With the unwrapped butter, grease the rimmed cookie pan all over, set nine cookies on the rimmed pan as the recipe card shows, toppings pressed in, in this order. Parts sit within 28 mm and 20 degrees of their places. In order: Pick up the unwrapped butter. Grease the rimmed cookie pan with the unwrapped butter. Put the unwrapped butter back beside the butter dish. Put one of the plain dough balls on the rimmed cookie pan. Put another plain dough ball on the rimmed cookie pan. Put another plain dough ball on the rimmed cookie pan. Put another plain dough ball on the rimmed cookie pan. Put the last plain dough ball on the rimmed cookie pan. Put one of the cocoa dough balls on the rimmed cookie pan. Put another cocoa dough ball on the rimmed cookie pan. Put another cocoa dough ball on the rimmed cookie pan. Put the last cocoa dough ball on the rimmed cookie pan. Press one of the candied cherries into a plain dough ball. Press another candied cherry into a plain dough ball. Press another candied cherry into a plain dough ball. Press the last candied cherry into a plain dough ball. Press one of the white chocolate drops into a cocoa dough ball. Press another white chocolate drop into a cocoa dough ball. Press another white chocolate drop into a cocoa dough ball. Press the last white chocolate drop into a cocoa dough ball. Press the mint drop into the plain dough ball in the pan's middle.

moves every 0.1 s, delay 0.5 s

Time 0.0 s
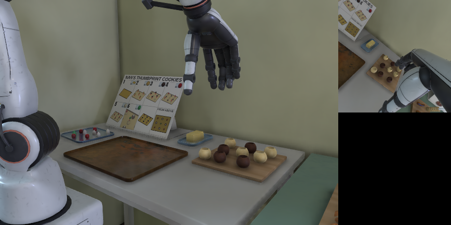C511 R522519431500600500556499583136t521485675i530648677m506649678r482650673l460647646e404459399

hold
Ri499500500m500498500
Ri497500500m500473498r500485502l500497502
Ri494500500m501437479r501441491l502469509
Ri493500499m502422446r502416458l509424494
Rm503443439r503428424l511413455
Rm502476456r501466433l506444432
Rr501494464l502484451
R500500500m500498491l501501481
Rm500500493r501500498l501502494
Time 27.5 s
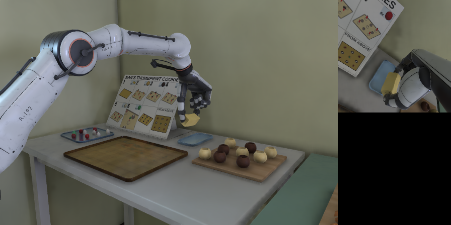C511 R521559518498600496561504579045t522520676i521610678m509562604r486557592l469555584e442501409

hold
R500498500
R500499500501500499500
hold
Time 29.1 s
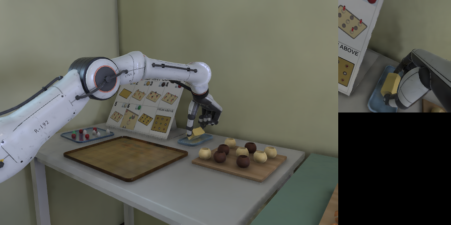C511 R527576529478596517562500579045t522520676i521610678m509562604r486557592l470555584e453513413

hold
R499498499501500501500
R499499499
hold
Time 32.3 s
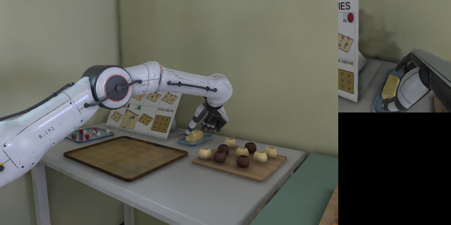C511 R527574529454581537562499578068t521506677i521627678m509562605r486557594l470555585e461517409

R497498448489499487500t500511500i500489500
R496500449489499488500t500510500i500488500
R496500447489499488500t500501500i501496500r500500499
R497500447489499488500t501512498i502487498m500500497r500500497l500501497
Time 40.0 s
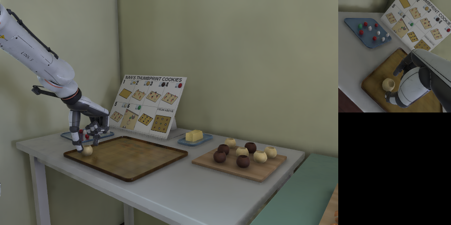C511 R426575483500600501543499590034t521528676i521605678m509562605r486557594l470555584e402473355

R555501504
R554502504501500499500
R556500504
R556499503
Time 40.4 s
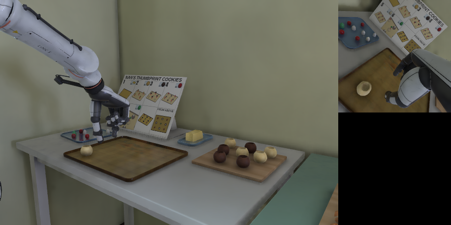C511 R446569485499600500543500590034t521528676i521605678m509562605r486557594l470555585e403473360

R556499502
R556500502
R555500502
R555500503
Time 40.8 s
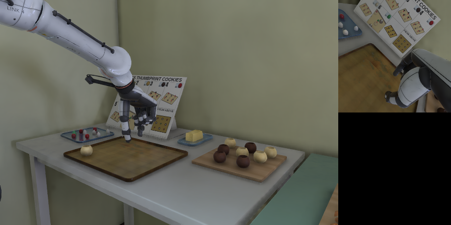C511 R470569488499600500542500591034t521528676i521605678m509562605r486557594l470555585e410474370

R552500504
R552500505
R552500504501499499500
R552499503
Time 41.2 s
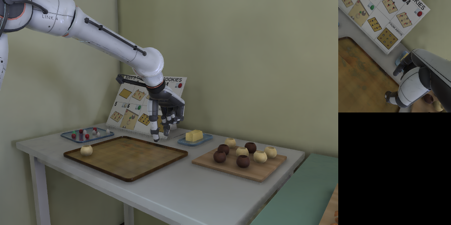C511 R494569489499600500542500591034t521528676i521605678m509562605r486557594l470555585e421477380

R553499503
R551500504
R547500505
R540500504
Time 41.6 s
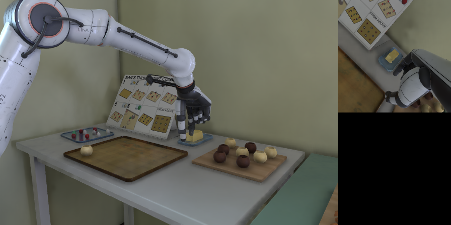C511 R518569492499600500542500591034t521528676i521605678m509562605r486557594l470555585e435485389

R529500503
R518499502
R507499501
hold
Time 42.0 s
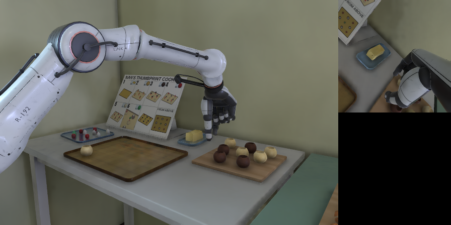C511 R541569494499600500541500591034t521528676i521605678m509562605r486557594l470555585e451498397

R499499500500500499500
hold
hold
R501508501
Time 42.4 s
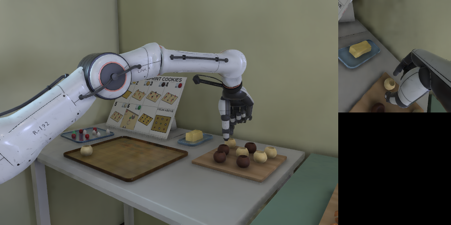C511 R555570495499600501541500591034t521528676i521605678m509562605r486557594l470555585e462512401

R502516503t500503500i500497500
R502520503t500505500i500495500
R500515502i500495500
R500509500t500504500i500494500
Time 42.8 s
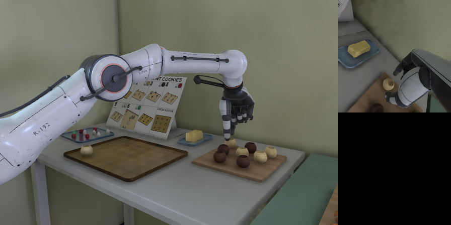C511 R555570495500600501541499591034t521528676i521605678m509562605r486557594l470555585e462512401

R499504499t500504500i500494500
Ri500494500
Rt500504500i500494500
Rt500504500i500499500
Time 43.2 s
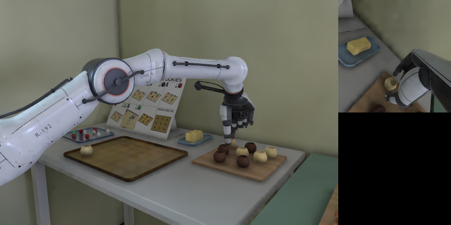C511 R556576496500600501541499591031t521530676i522603678m509562605r486557594l470555585e463514402

Rt500503500i500496499m500500499
Rt500507499i500492498m500500496r500501496l500501497
Rt501510498i501487497m500499495r500500496l501500496
Rt501510497i501489497m500500495r500500496l501501496
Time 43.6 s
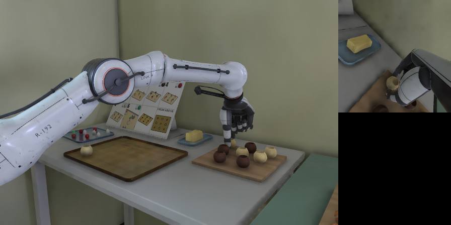C511 R556579497500600501541499591023t521535677i522597678m509562605r486557594l470555585e463514402

Rt501513497i501488497m500500495r500500496l501501496
Rm500500496r500500496
Rm500500496r500501496l500501497
Rm500500496r499501496l500501497
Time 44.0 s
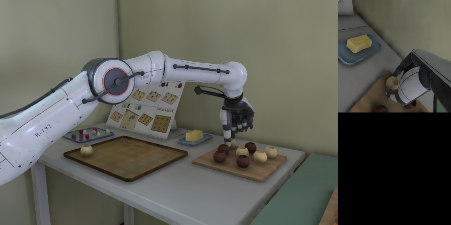C511 R556579497500600501541499591021t521536677i522595678m509562603r486558592l470556583e463514402

hold
Rm500500496r499501496l500501497
Rm500501496l500501497
R498493500
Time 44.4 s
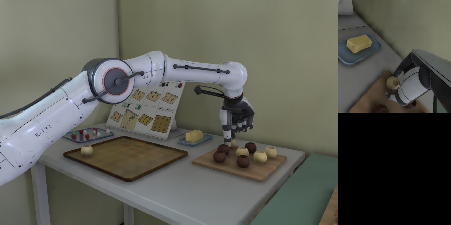C511 R556579497500600501541499591021t521536677i521594678m509562597r486557587l470557578e463514402

R497482500m500502498r500502498l500501498
R489474502
R475471505
R462477509
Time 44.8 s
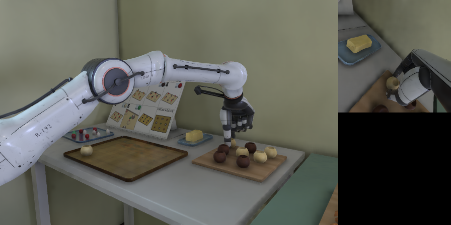C511 R556579497500600501541499591021t521536677i521594678m509562592r486558582l469558575e463514402

R453485511
R449494511
R447497510
R446499509
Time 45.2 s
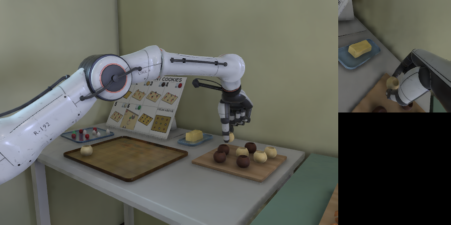C511 R553571497500600501541499591022t521536677i521594678m509564590r486560580l469560572e461512402

R447499509
R447499509
R447499510
R447499510
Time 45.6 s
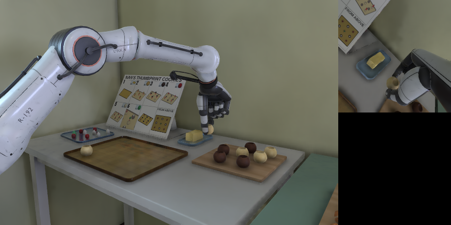C511 R533566502501600501541499591022t521536677i521594678m509564590r486560580l469560572e448498399

R447499510499501501500
R448499511
R450500512500500500500
R450500511
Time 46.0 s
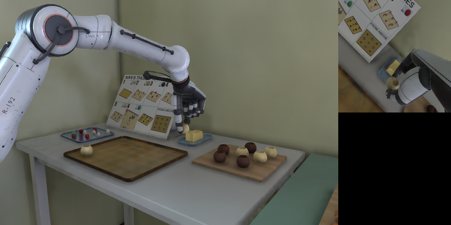C511 R510566506501600501541498591022t521536677i521594678m509564590r486560580l469560572e435488395

R448499511
R450500511
R449504510
R454511508
